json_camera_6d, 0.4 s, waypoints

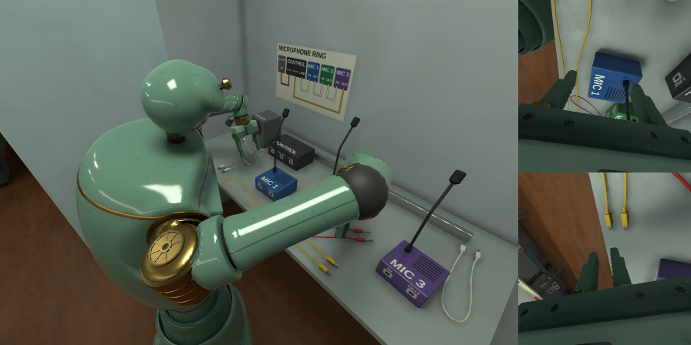R 242 179 693, -22 96 18, 68 2 73, 19. L -38 -96 1024, 24 90 36, 76 -40 51, 80. Base. Camera 1507, -2 -80 -60
{"right": {"position": [0.242, 0.179, 0.693], "rotation": [-0.698, -0.283, 0.658, 0.682, 0.020, 0.731], "gripper": 0.019}, "left": {"position": [-0.038, -0.096, 1.024], "rotation": [-0.606, -0.147, 0.782, 0.759, -0.403, 0.512], "gripper": 0.080}, "base": [0.000, 0.000, 0.000]}

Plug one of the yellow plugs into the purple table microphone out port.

{"right": {"position": [0.245, 0.275, 0.765], "rotation": [-0.685, -0.294, 0.667, 0.692, 0.025, 0.721], "gripper": 0.019}, "left": {"position": [-0.038, -0.096, 1.025], "rotation": [-0.605, -0.149, 0.782, 0.759, -0.403, 0.511], "gripper": 0.080}, "base": [0.000, 0.000, -0.001]}
